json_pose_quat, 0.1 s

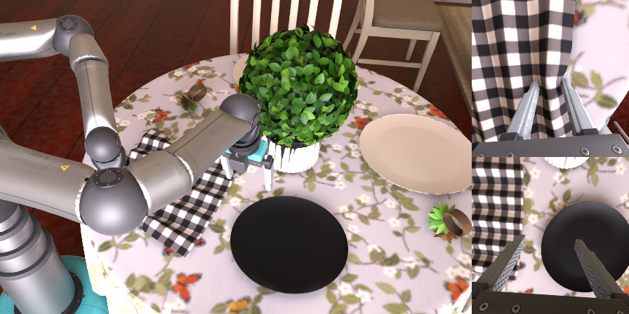R 475 -328 143, 22 13 -97, 52 -85 0, 80. L 267 -184 18, 13 -13 -98, -86 -52 -4, 37. Camera 80 -823 821, 42 58 -69, 81 -59 0
{"right": {"position": [0.475, -0.328, 0.143], "rotation": [0.034, -0.955, -0.267, -0.123], "gripper": 0.080}, "left": {"position": [0.267, -0.184, 0.018], "rotation": [0.027, 0.866, -0.491, 0.089], "gripper": 0.037}}

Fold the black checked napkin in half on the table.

{"left": {"position": [0.274, -0.180, 0.017], "gripper": 0.027}}
